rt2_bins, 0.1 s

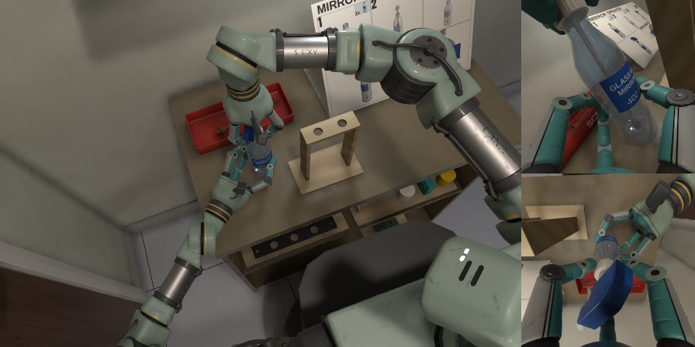R 502 123 199, 0 0 -100, 51 86 0, 32, tips 0 -28 145, 19 13 146, -20 10 147. L 514 134 86, 68 -74 0, -74 -68 0, 39, tips 0 50 146, 7 -14 140, -8 -14 140. Base. Camera 83 176 883, 42 -5 -90, -32 -94 -10

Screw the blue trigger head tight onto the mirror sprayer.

0 128 128 128 128 128 128 172 128 124 128 135 131 128 121 132 127 128 128 128 128 128 128 211 128 128 128 129 127 128 128 128 128 128 128 128
